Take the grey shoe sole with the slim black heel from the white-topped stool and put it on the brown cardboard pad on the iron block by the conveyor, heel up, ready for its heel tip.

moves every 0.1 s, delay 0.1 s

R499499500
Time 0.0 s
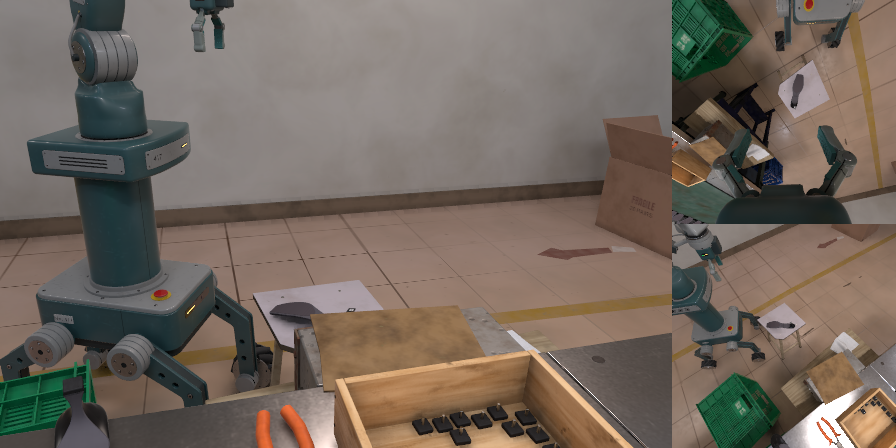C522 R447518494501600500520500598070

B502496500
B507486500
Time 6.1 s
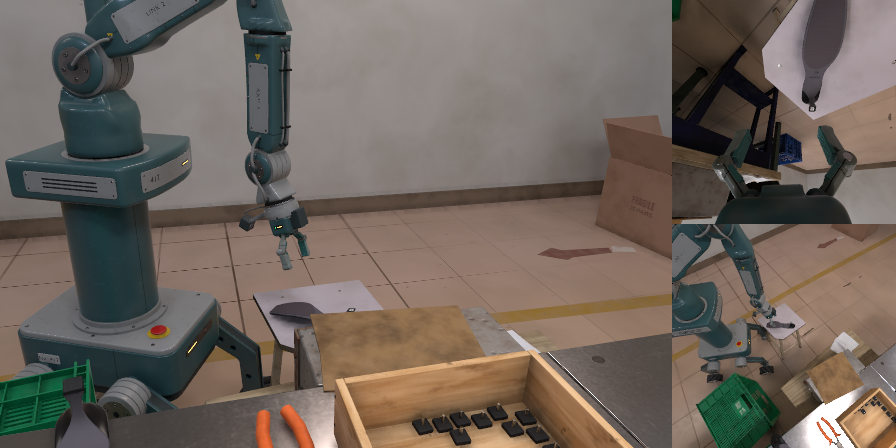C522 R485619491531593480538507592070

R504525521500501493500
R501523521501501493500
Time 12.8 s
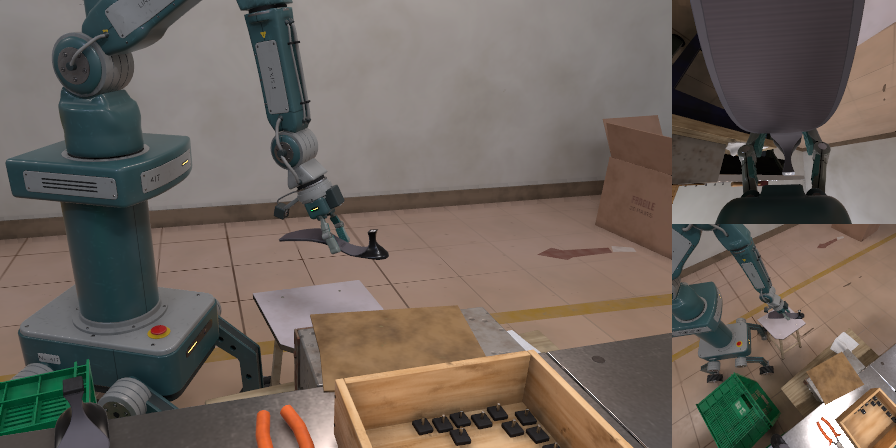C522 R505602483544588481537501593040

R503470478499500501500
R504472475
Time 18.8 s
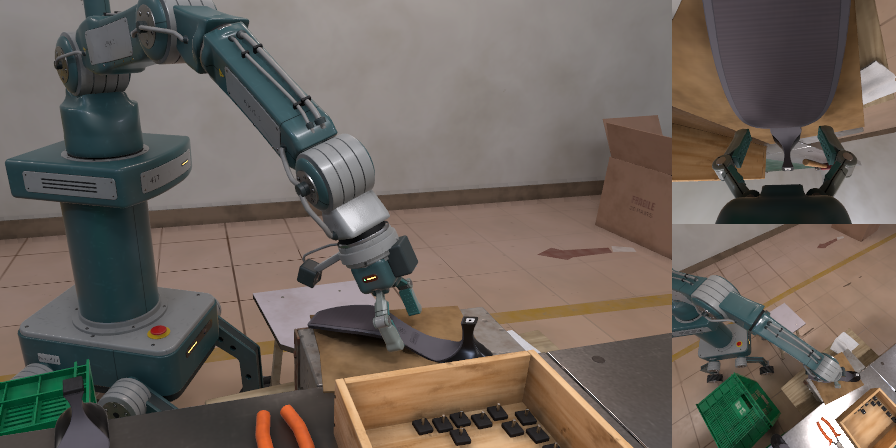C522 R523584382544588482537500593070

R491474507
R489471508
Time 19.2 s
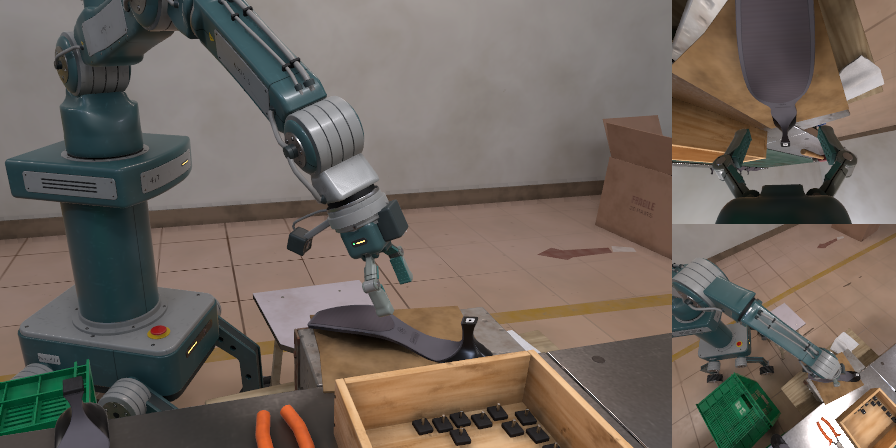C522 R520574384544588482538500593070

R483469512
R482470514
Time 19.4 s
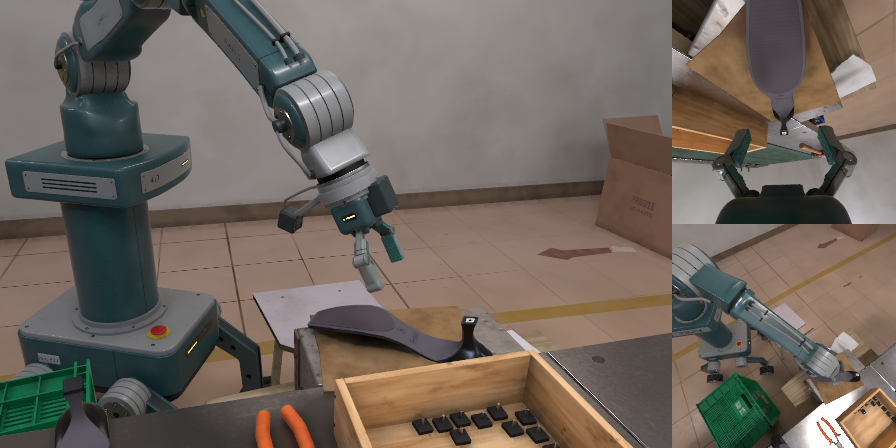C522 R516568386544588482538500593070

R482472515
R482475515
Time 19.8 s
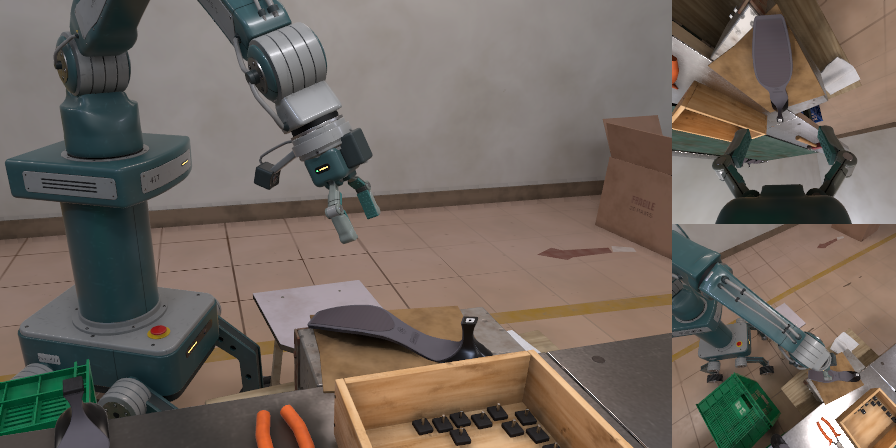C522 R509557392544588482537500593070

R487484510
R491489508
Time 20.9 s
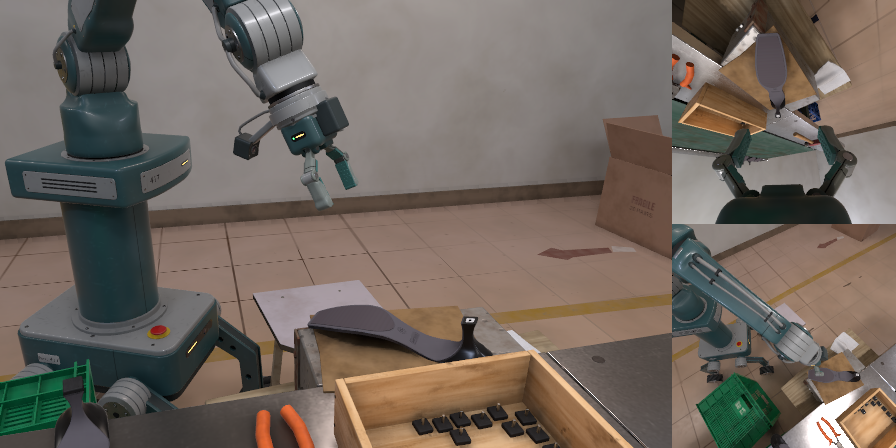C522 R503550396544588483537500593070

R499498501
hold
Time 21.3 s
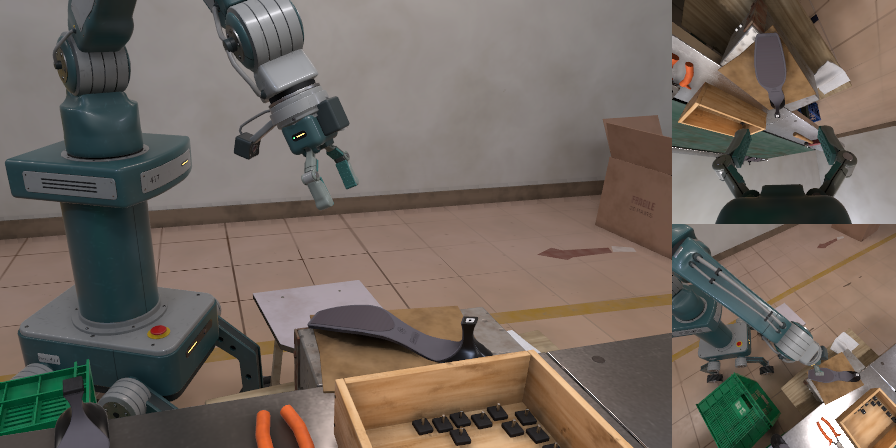C522 R503550396544588483537500593070

hold
hold
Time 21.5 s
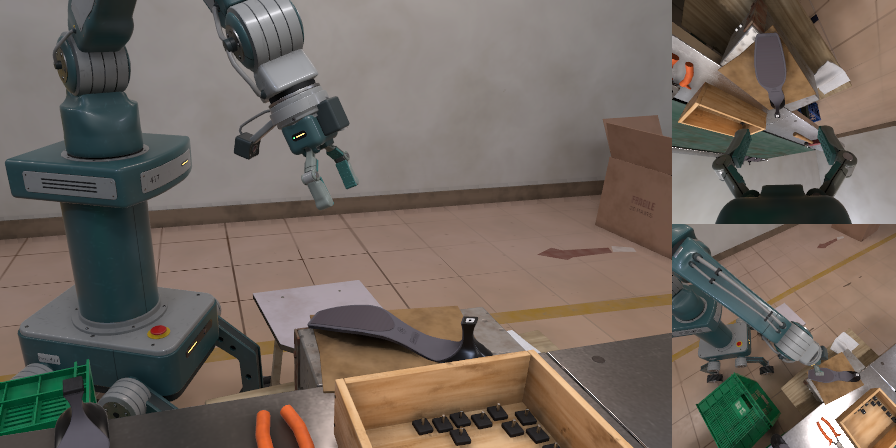C522 R503550396544588483537500593070

hold
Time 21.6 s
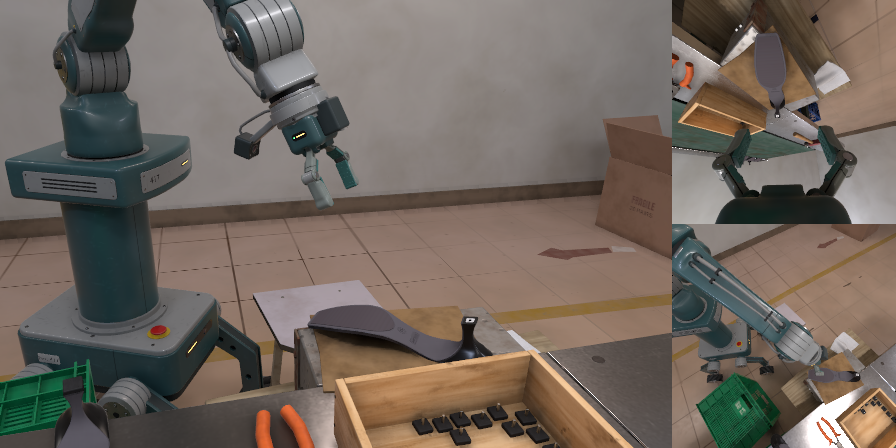C522 R503550396544588483537500593070

hold
hold
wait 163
done
